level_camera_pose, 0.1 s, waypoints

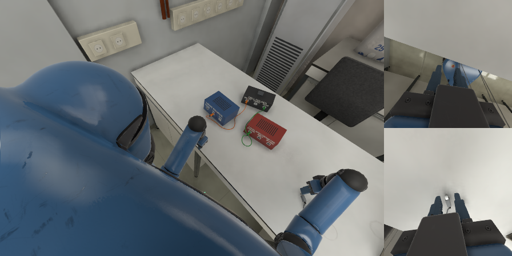R 550 746 115, 0 100 -1, 100 0 -5, 31. L 30 727 350, 3 100 6, 74 2 -67, 31. Base. Head 42 58. Camera 794, 0 85 53, 100 0 0
R638686279500600499600500495031 L508682337503600506574502433031 B500500500 E500500

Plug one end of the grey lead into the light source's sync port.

R638687279500600500600500495031 L507682337 E496499
